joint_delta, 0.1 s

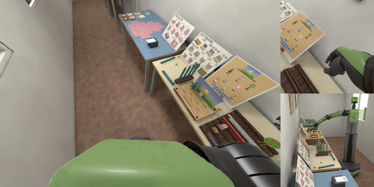R joints -31 74 42 9 96, 277 -829 1012, 20 -27 -94, 68 -65 33, 18, tips 15 43 123, 21 78 126, 4 74 126, -9 33 67. Torso joints 857. Base. Camera 117 1 1596, 51 2 -86, 3 -100 0

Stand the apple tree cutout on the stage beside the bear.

R501499501499499501t500499500i500500500m500500500r500500500 B500500452
